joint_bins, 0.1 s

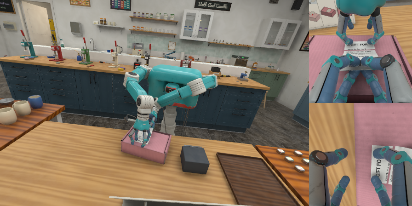R joints 93 20 -83 45 -92 74 91, 643 -81 899, 24 0 -97, -68 72 -16, 59, tips 0 -36 123, 35 0 123, 0 36 123, -37 0 123. L joints 103 3 -107 87 -148 85 81, 531 -80 911, 93 -1 -36, 24 -71 66, 6, tips 0 11 120, 10 0 120, 0 -9 119, -10 0 120. Torso joints 396. Base. Camera 1190 99 1387, -89 -20 -41, -26 96 9

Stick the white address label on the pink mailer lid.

128 128 128 129 128 128 128 125 128 128 128 128 128 128 128 128 128 128 128 128 129 129 129 132 129 131 129 18 128 128 128 128 128 128 128 128 128 128 128 128 128 128 128 128
